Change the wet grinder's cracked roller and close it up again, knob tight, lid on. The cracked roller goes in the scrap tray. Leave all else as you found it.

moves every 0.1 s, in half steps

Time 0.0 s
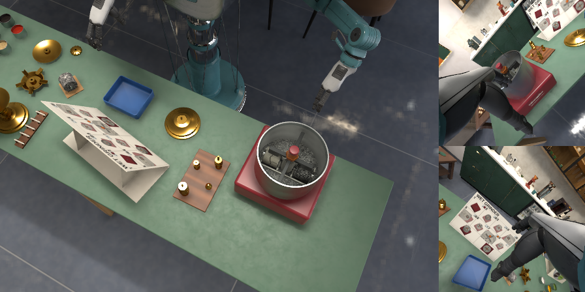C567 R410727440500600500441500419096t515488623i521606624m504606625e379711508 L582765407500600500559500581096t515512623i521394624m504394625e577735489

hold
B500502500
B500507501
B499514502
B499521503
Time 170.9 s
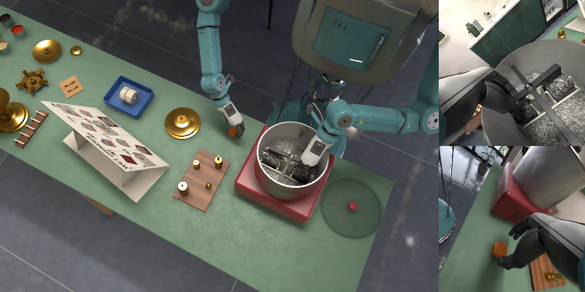C567 R507826409500600500560500420056t515512625i521582626m504582625e489734482 L563785355495600508549495587008t516465625i521441625m505442624e649748377

L500506500
hold
hold
hold
Lt501486496i500507498m500505498
Lt501500500i500501500m500501500
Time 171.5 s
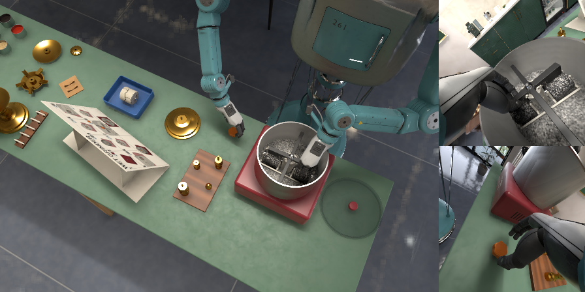C567 R507826409500600500560500420056t515512625i521582626m504582625e489734482 L563786355495600508549495587008t516465625i521441625m505442624e649749378

Lt500501500i500499500m500499500
Lt500501500i500498500m500498500
Lt500501500i500498500m500498500
Lt500502500i500497500m500497500
Lt499510499i500492500m500492500
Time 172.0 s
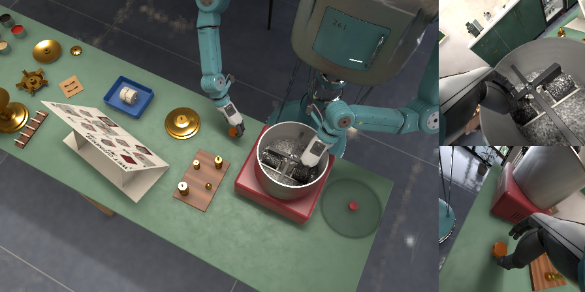C567 R507826409500600500560500420056t515512625i521582626m504582625e489734482 L563786355495600508549495587015t516468625i522438625m505438625e649749378

Lt499512499i500488500m500488500
Lt499509499i500492500m499491500
hold
hold
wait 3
R500502500 L500488500t500503500i499496500m500497500
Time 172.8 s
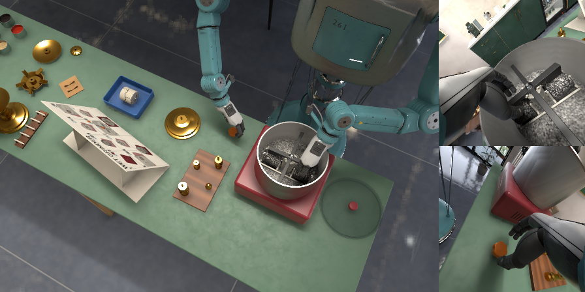C567 R507826409500600500560500420056t515512625i521582626m504582625e489734482 L563786355495600508549495587036t515479624i522428625m504428625e649749378

L500474500t500509500i499491500m500491500
R502504498 L498458500t500509500i500490500m500491500
R502506498 L500446500t500507500
R502508500 L505434497i500497500e494476478
R500508500 L511432494500502500500
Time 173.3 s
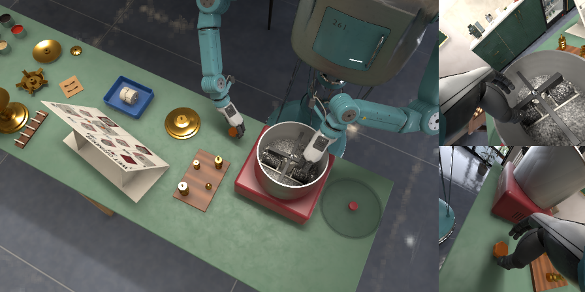C567 R507828409500600500560500420056t515512625i521582626m504582625e489734482 L563774354495600508549496587055t515488624i521418625m504418625e648745375

R500508500 L525448487498512498500
R500510500 L541470480496524497500
R500510500 L552486474495530497500
R500508500 L559496471495530497500
R500508498 L561500471495530497500
